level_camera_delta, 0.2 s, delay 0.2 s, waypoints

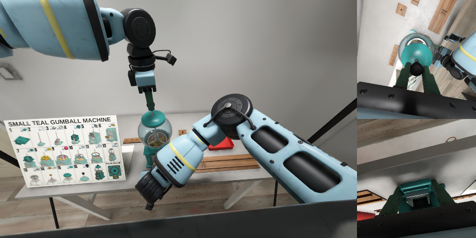R -90 557 248, -4 82 57, -100 0 -7, 64. L -97 237 342, 0 100 0, 25 0 -97, 26. Base. Camera 575, 0 67 74, 100 0 0

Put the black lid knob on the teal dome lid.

R500501499500500500488 L500505500500500500488 B501500500
